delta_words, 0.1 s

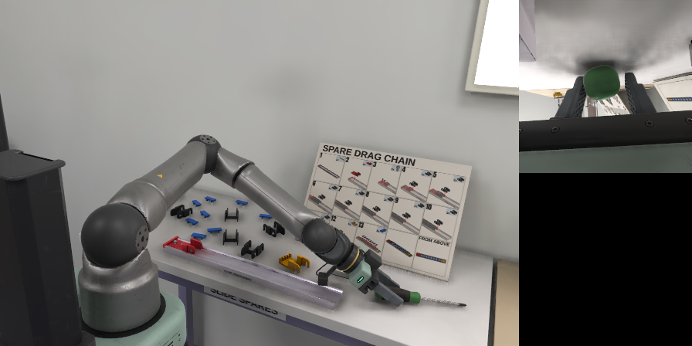R 327 585 868, 81 57 -13, 16 0 99, 46. Base. Camera 603, 1 32 95, 100 -2 0

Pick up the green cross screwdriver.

R right 1 B500500500
